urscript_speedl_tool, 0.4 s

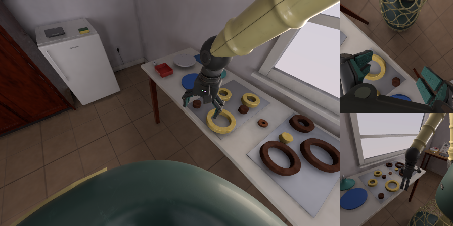R 126 412 348, 0 100 0, -89 0 46, 112. Camera 602, 0 79 62, 100 0 0

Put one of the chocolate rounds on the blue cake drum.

speedl(in_tool([-0.132, 0.038, 0.058, 0.00, 0.00, 0.00]), a=5)
rq_move(87)
